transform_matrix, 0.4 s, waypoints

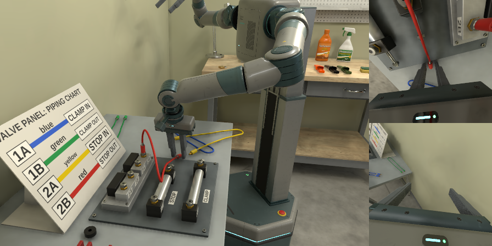R 423 -435 483, 76 14 -64, 30 -94 16, 128. L 586 389 22, -16 -21 -97, 81 -58 0, 28. Base. Camera 839 1250 549, -28 -87 -41, -95 30 0
right matrix: 0.576 0.303 0.760 0.423 0.314 -0.939 0.137 -0.435 0.755 0.160 -0.636 0.483; gripper: 0.128
left matrix: 0.560 0.814 -0.156 0.586 0.786 -0.581 -0.211 0.389 -0.262 -0.004 -0.965 0.022; gripper: 0.028
base: 0.000 0.000 0.000

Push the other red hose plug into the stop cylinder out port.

right matrix: 0.575 0.303 0.760 0.423 0.315 -0.939 0.136 -0.435 0.755 0.161 -0.635 0.483
left matrix: 0.560 0.814 -0.155 0.586 0.786 -0.581 -0.211 0.389 -0.262 -0.004 -0.965 0.021; gripper: 0.000
